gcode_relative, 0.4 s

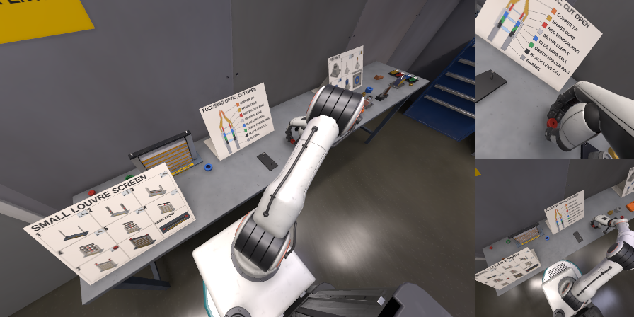R 411 -559 40, 0 0 -100, 100 1 0, 19, tips 22 46 176, 34 85 178, 9 88 178, -14 62 79, -31 60 72. Base. Head -34 52. Camera 3 111 778, 51 -34 -79, -56 -83 0

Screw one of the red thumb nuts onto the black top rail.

G91 G1 X6.8 Y17.5 Z31.0 A0.4 B0.4 C2.7 S3.8
